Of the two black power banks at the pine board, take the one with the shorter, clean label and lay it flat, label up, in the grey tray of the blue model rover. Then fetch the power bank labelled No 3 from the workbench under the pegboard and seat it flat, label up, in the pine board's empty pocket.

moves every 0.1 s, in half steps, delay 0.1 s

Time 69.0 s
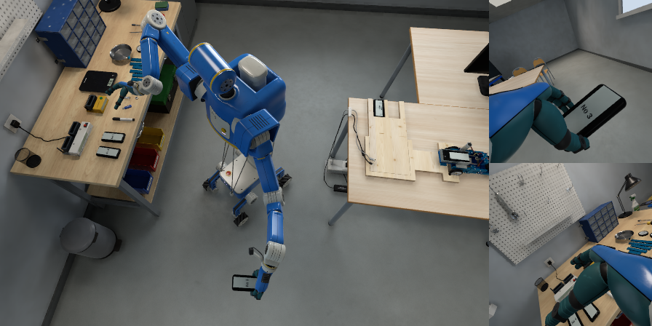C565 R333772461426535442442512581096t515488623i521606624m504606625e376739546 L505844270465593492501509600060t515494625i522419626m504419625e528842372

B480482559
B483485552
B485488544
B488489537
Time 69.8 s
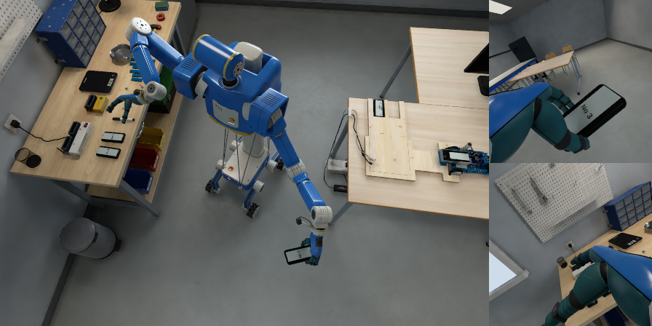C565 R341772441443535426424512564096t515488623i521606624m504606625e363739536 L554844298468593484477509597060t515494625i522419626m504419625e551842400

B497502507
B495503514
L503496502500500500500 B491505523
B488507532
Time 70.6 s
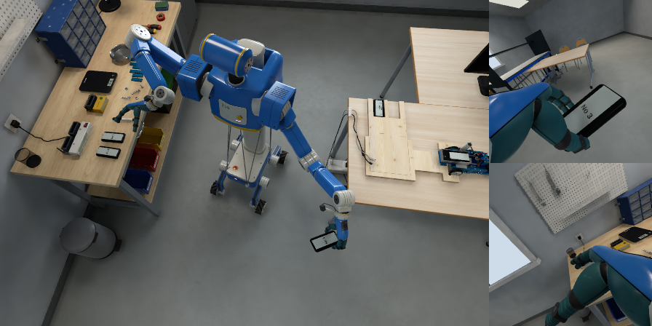C565 R356772427454535418416512553096t515488623i521606624m504606625e366739525 L588844315471594480464508593060t515494625i522419626m504419625e570842415

B474513566
B472514572
B470514577
B468514580
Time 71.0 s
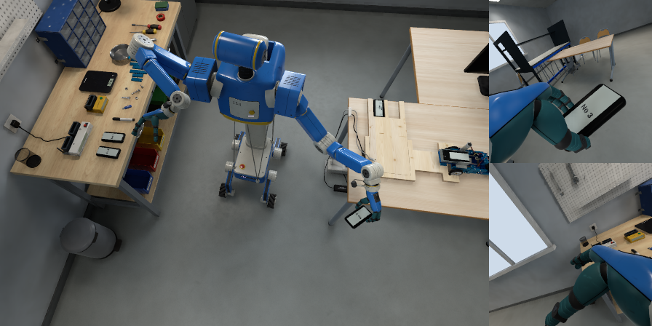C565 R382772412470535411407512536096t515488623i521606624m504606625e372739509 L630844347476594475446508584060t517494625i522419626m504419625e594842441

B467515582
B467516583
B467516585
Lt501466495 B467515584
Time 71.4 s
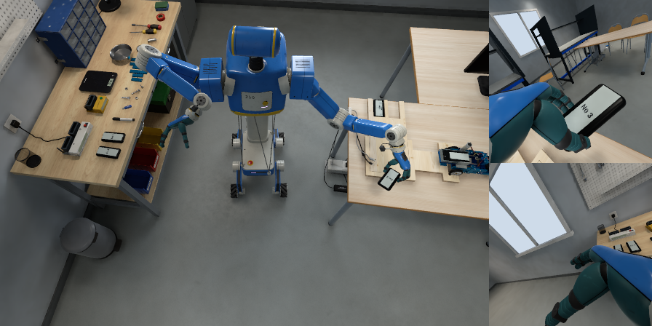C565 R421772400495535406401512509096t515488623i521606624m504606625e387739489 L678844404483594469426508566060t517494625i522419626m504419625e619842490

B467515583
B469515579
B470514576
B471513573
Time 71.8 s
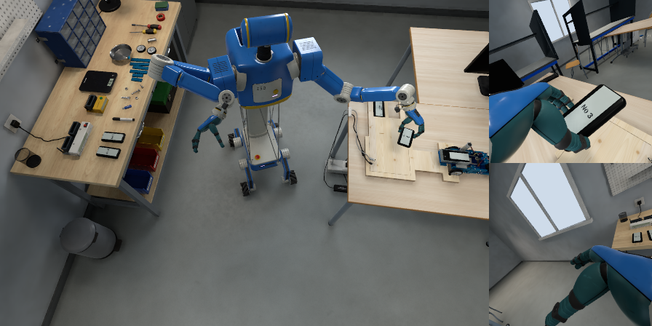C565 R458772398518535408402512485096t515488623i521606624m504606625e402740476 L706844464491594466412508546060t516494625i522419626m504419625e627842533

B473513568
B476512563
B478511557
B480510550
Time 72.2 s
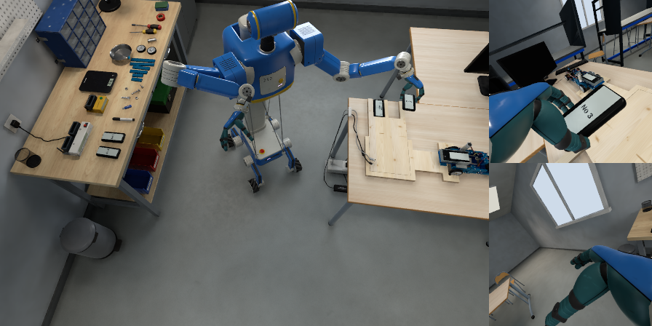C565 R487771403536535413407512466096t515488623i521606624m504606625e417740468 L717844517498594465404508528060t516494625i522419626m504419625e627842567

B483509543
B487507534
B490505526
B493503518
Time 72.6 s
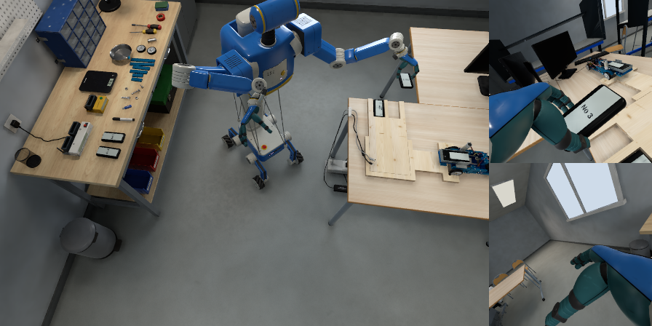C565 R504771409546535418411512455096t515488623i521606624m504606625e426740466 L719844550502594465402508516060t516494625i522419626m504419625e624842587

B497502509
hold
hold
hold
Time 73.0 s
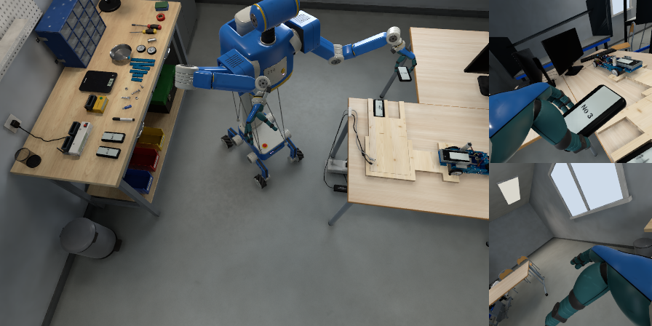C565 R507772410548535420413512453096t515488623i521606624m504606625e427740465 L719844556503594465401508514060t516494625i522419626m504419625e623842589

hold
hold
L502534494507502501500
L510576485513502503500
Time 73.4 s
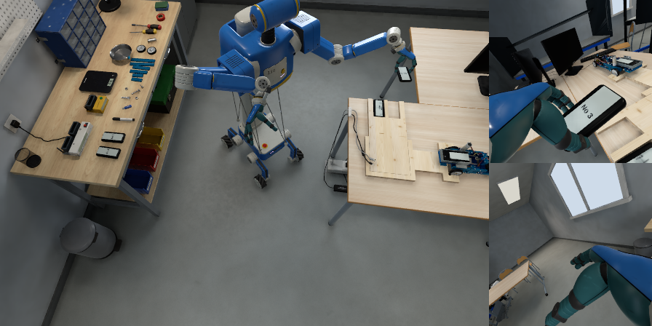C565 R507772410548535420413512453096t515488623i521606624m504606625e427739466 L719844556503594465401509514060t516494625i522419626m504419625e623842589

L515604478517502504500
L516604477517502501500
L515600478517504501500
L512600479517504501500
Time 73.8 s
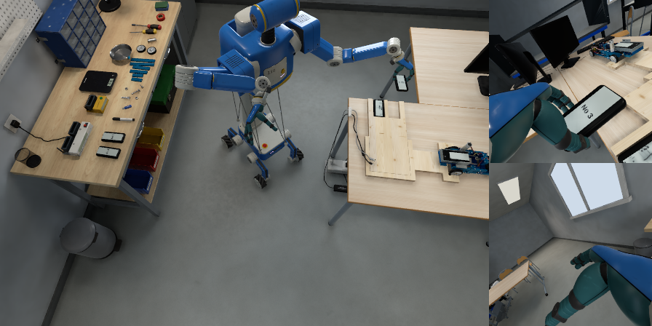C565 R508772410548535420413512453096t515488623i521606624m504606625e427739466 L722864552501597476402505517060t516494625i522419626m504419625e622845586

L512600482517504504500
L511598483516502502500
L507588488
L501572493504500498500
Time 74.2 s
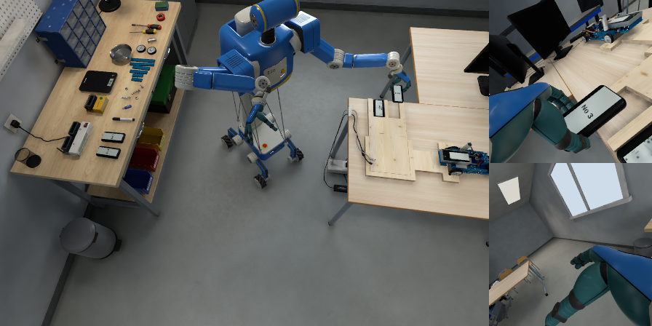C565 R507772410548535420413512453096t515488623i521606624m504606625e427739466 L725882549498599487402500519060t516494625i522419626m504419625e623844582

L498542499
hold
hold
L497494500
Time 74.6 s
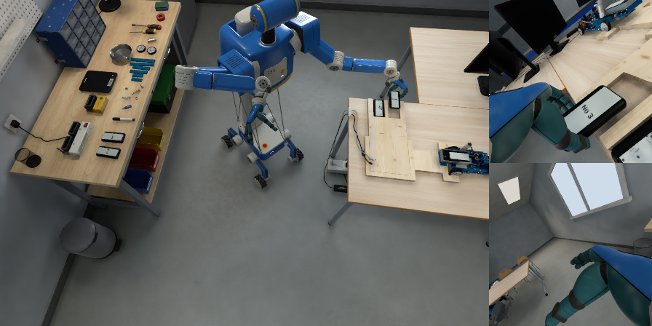C565 R507772410548535420413512453096t515488623i521606624m504606625e427739466 L725893548498599489402501519060t516494625i522419626m504419625e622845580

hold
hold
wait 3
L498492503t501466495
hold
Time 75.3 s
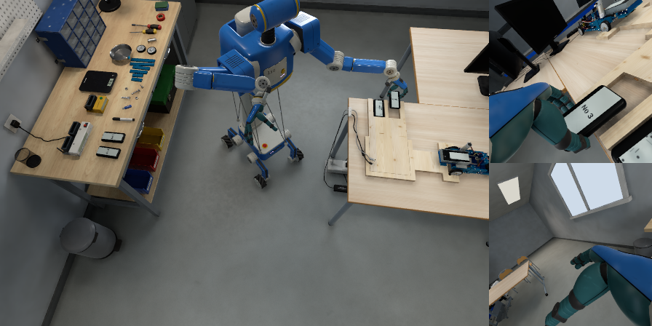C565 R507772410548535420413512453096t515488623i521606624m504606625e427739466 L725893548498599488402501519060t516494625i522419626m504419625e622845580

hold
hold
L499504502496500502500
L499516502495500503500
L499524502495500503500
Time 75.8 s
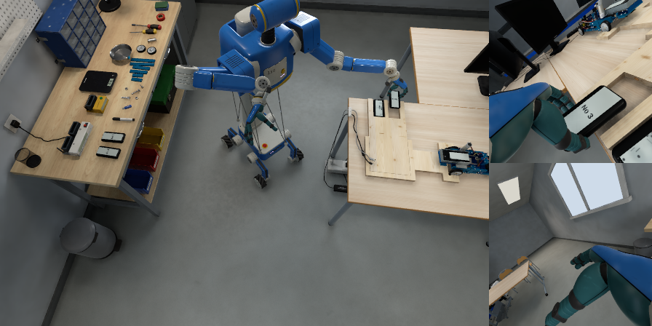C565 R507772410548535420413512453096t515488623i521606624m504606625e427739466 L725894549498599487402500519060t516494625i522419626m504419625e623845580

L497526500
L498518499
L498512499t501474497i499515498m500509498
L497504500t500491500i500505500m500503500
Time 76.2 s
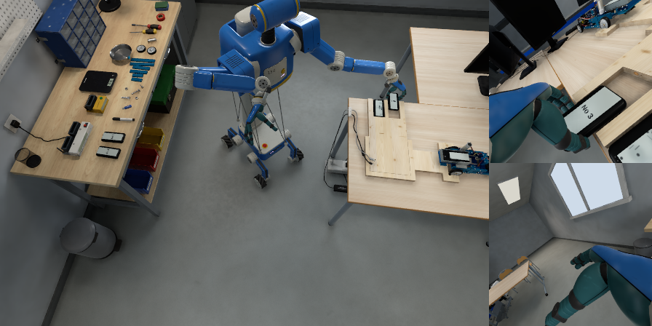C565 R508772410548535420413512453096t515488623i521606624m504606625e427739466 L725899549496599486402499519060t516494625i522419626m504419625e623844579

Lt500501500i500499500m500499500
Lt500503500i500497500m500497500
Lt500505500i500495500m500495500
L497494500t500511500i500485500m500484500
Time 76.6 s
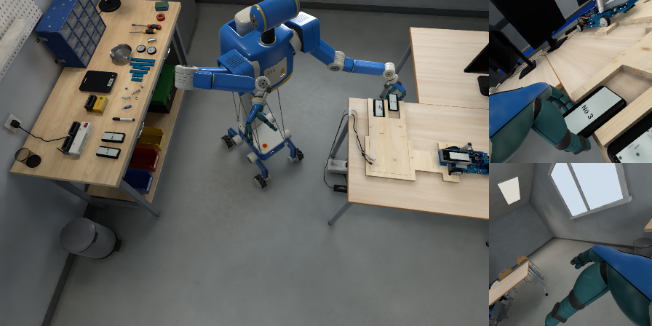C565 R507772410548535420413512453096t515488623i521606624m504606625e427739466 L725900549497599486402499519064t515496625i522417626m504417625e623844579

Lt500509500i500487500m500487500
Lt500502500i499492500m500491500
hold
Li499501500
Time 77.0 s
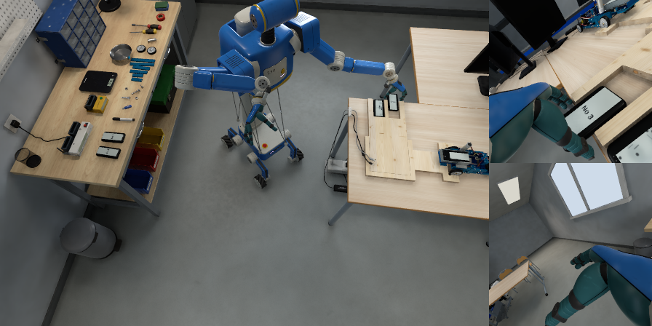C565 R507772410548535420413512453096t515488623i521606624m504606625e427739466 L725900549497599486402499519086t515505625i521403626m504404625e623844579

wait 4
L499498502
hold
hold
hold
L503496531
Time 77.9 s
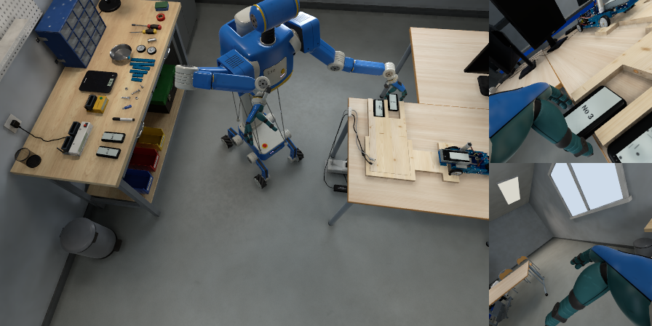C565 R507772410548535420413512453096t515488623i521606624m504606625e427739466 L725900549496599486402499519084t516503625i521405626m504404625e623844579

L507496562t500499500i500501500m500502500
L511496583t500496500i500502500
L507496577497500500500t500498500m500504500
L498498554490498502500t499491499i500510499m500512500
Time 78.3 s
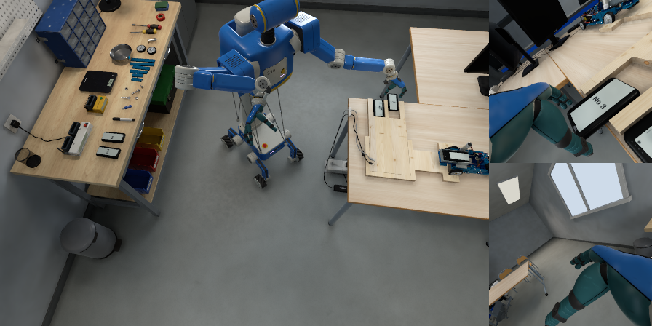C565 R507772410548535420413512453096t515488623i521606624m504606625e427739466 L727900560496599486402499519080t516500625i521406626m504405625e624842584

L486498530483494502500t499491499m500512500
L477500512478492502500t500491500i500510500m500512500
L478498505478492502500t500489500i500512500m500512500
L482498493484496500500t500489500i500512500m500512500
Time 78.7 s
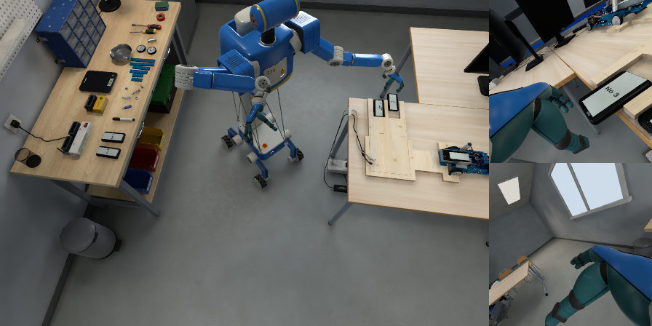C565 R507772410548535420413512453096t515488623i521606624m504606625e427739466 L725901565496597476401500516061t515492624i521415625m504417625e622844588

L486498479t500490500i500512500m500512500
L489498466t500490500i500512500m500512500
L491496460t500490500i500512500m500511500
L492496455t500490500i501506500m500506500
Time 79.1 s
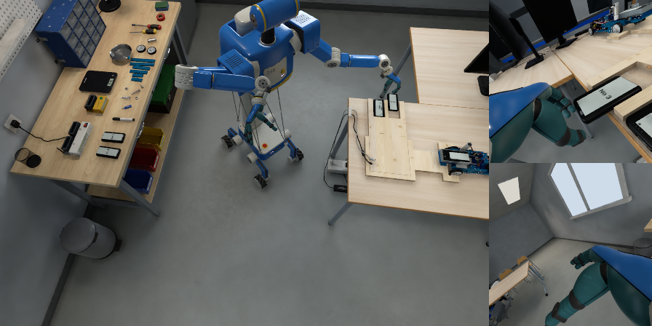C565 R507772410548535420413512453096t515488623i521606624m504606625e427739466 L723901562496595469401501515035t515480625i521430626m504431626e619847587

L491496457t500490500i501506500m500504500
L491494457t501493498i500506498m500504498
L491496457t501484495i499514496m500507497
L493496464t502478491i499516494m501509496
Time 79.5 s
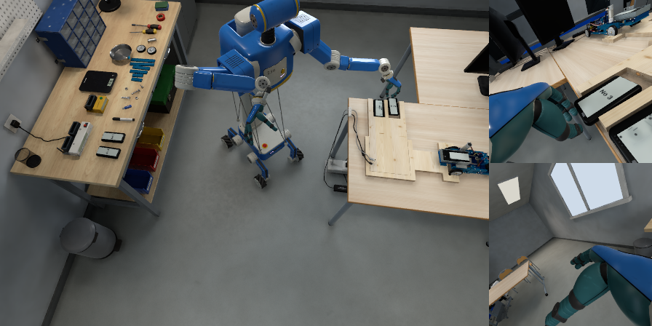C565 R507772410548535420413512453096t515488623i521606624m504606625e427739466 L721901553496595470401501515015t515469624i521439625m504439625e618848584

L494496472t501484494i499511496m501505498
Lt501493498i500504499m500502500
Lt500510504i501491503m499493503
Lt500510504
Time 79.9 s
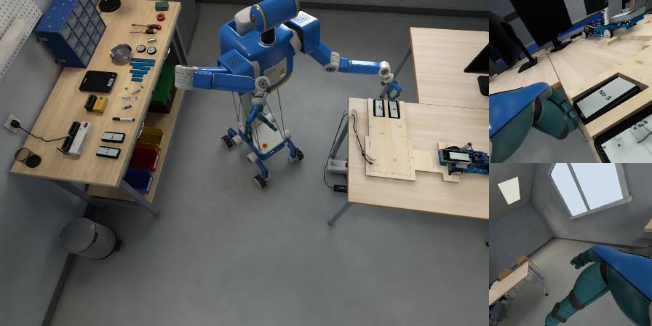C565 R507772410548535420413512453096t515488623i521606624m504606625e427739466 L721901548496595470401501515000t515457620i520447623m504446622e618849581

Lm500494502
Li500496501
L498498499i500498501
L500490510
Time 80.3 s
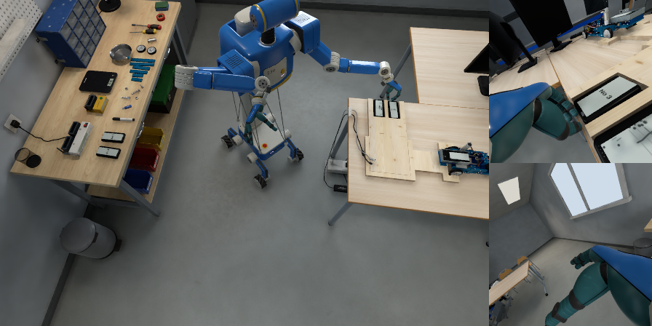C565 R507772410548535420413512453096t515488623i521606624m504606625e427739466 L721901548496595469401501515012t515467624i521439625m504439625e618849581

L503478531i500498500
L507462549499500502500t500508500i500491500m500492500
L510448552496500502500i500492499
L512434546494500501500t500511500i500490500m500489500
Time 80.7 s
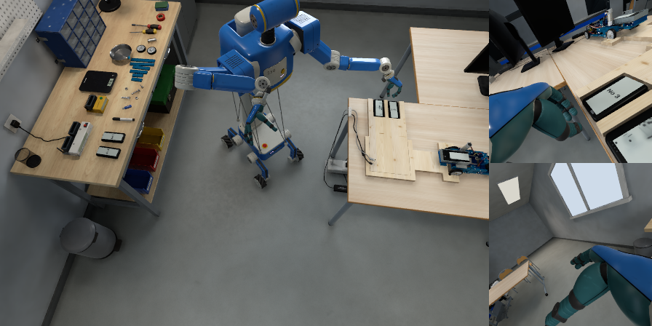C565 R507772410548535420413512453096t515488623i521606624m504606625e427739466 L722896554495595469401500515020t515470624i521434626m504436625e618848584

L514420540492500501500t500519500i500483500m500482500
L517410534489500501500t500510500i500492500m500491500
L519404531486500502500t500518500i500484500m500483500e526470513
L514424524489500501500t500523500i500478500m500478500
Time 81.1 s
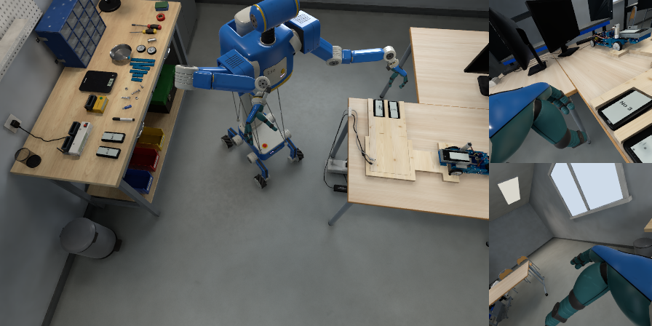C565 R507772410548535420413512453096t515488623i521606624m504606625e427739466 L725879561495592462401500515052t515487624i521420626m504419625e622843590

L507456513t500523499i500475499m500476500
L501484506t500517498m500482500
Lt500508498i500494498
hold
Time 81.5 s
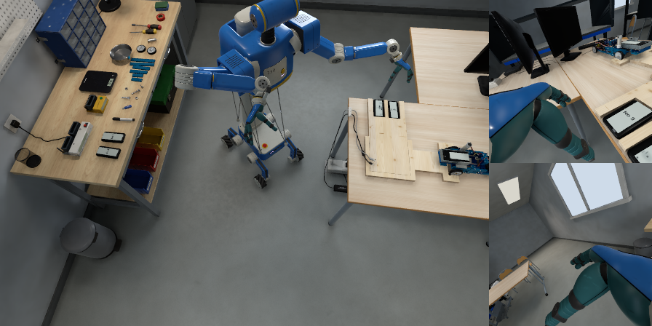C565 R507772410548535420413512453096t515488623i521606624m504606625e427739466 L727874563494591460401500515096t515510623i521395625m504394626e624841591

hold
hold
hold
hold
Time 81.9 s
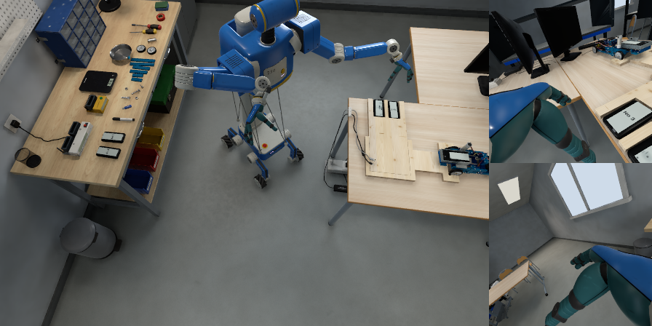C565 R507772410548535420413512453096t515488623i521606624m504606625e427739466 L727874563494591460401500515096t515512623i521398625m504394626e624841591

hold
hold
hold
hold
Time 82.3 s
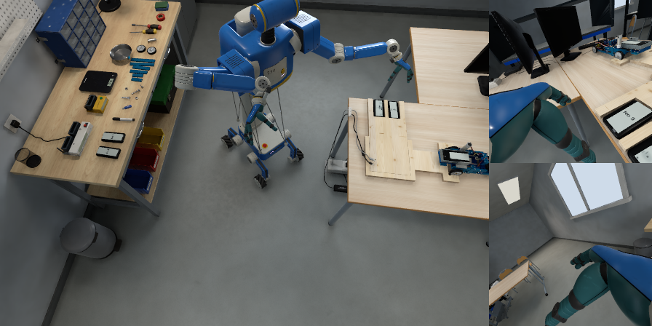C565 R507772410548535420413512453096t515488623i521606624m504606625e427739466 L727874563494591460401500515096t515512623i521398625m504394626e624841591

hold
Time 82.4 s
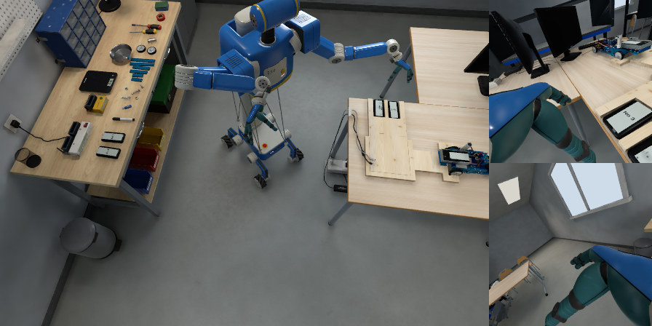C565 R507772410548535420413512453096t515488623i521606624m504606625e427739466 L727874563494591460401500515096t515512623i521398625m504394626e624841591

hold
hold
hold
hold
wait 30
done
